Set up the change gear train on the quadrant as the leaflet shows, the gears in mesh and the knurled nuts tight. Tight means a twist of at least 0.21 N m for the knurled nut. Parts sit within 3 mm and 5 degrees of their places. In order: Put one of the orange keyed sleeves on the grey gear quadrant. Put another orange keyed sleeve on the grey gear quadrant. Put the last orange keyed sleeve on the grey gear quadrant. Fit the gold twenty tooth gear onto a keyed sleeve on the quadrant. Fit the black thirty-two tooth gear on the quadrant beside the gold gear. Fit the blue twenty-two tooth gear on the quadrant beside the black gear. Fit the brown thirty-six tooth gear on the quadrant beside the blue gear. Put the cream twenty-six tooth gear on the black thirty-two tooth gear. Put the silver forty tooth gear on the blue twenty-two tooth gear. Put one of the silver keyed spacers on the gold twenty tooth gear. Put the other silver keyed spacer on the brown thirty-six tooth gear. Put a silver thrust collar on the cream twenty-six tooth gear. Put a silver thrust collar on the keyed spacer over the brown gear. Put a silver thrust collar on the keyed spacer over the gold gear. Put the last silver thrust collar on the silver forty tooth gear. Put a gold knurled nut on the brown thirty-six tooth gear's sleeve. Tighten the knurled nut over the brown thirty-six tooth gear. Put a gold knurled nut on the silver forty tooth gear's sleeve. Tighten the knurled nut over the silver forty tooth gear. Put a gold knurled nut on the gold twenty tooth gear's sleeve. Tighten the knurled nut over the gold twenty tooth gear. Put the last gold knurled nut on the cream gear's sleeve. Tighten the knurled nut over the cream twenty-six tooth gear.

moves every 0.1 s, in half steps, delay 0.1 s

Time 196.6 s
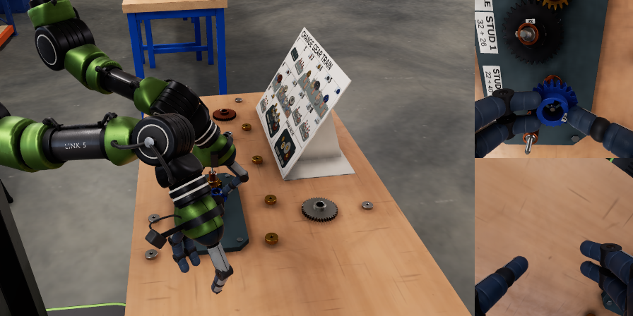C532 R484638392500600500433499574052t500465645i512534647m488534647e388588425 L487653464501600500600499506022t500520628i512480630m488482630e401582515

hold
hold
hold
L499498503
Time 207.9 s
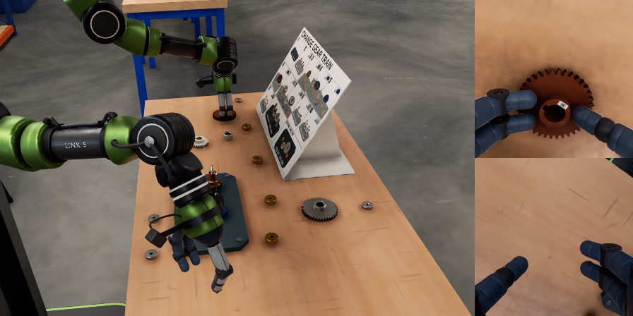C532 R484638392500600500433500574052t500465645i512534647m488534647e388588425 L486668594499600499484501599031t500525629i512476631m488476631e414578550

L499504498
hold
hold
Lt500497501i500504500m500505500
Lt500496501i500505500
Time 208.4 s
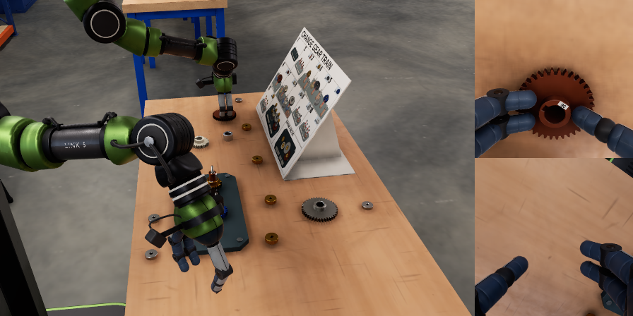C532 R484638392500600500433500574052t500465645i512534647m488534647e388588425 L487668594499600500484500599031t500525629i512476631m488476631e415578550

Li500505500m500506500
Lt500501501i500505500m500506500
Li500505500m500506500
Lt500500501i500501499m500501499
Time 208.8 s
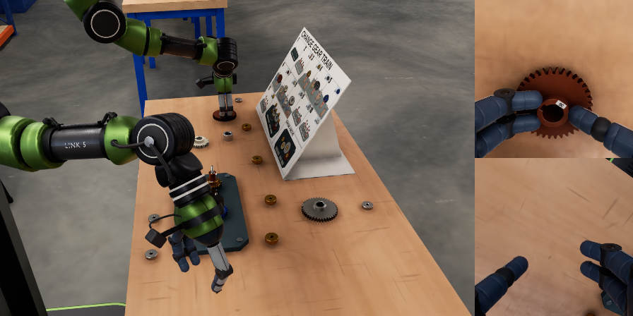C532 R484638392500600500433500574052t500465645i512534647m488534647e388588425 L487668594500600500484500599023t500522629i512482631m488482632e415578550

Lt500495498i500502498m500502498
Lt500491497i500503498m500504497
Lt500490495i500506497m500507496
hold
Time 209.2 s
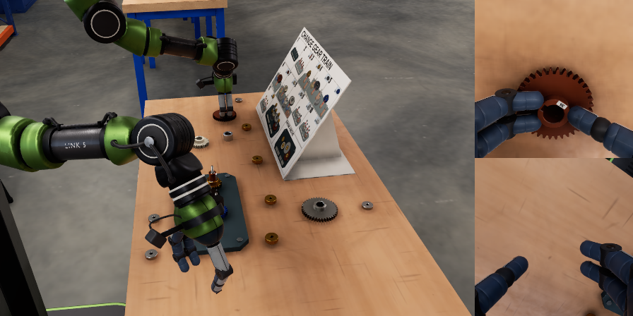C532 R484638392500600500433500574052t500465645i512534647m488534647e388588425 L487668594500600500484500599021t500520628i512482630m488482631e415578550

L497500499t500492496
L497498499
L497492499
L498488501
L498482501
L498478501
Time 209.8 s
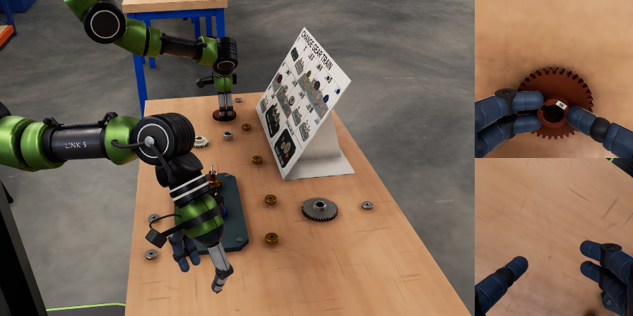C532 R484638392500600500433500574052t500465645i512534647m488534647e388588425 L487667594499600499484501599021t500520628i512482630m488482631e414578550

L497476499
L497474499
L497476499
L497478499
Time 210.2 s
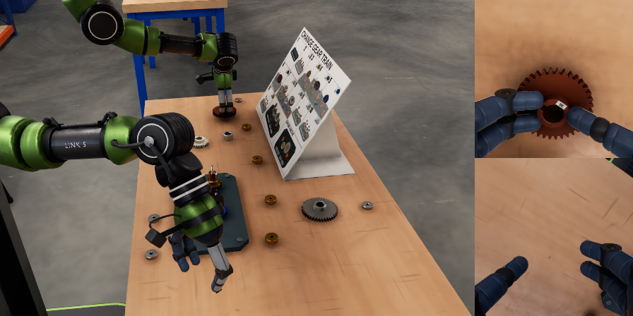C532 R484638392500600500433500574052t500465645i512534647m488534647e388588425 L487664594500600499484501599021t500520628i512482630m488482631e413579549

L499482498
L500486500
hold
hold
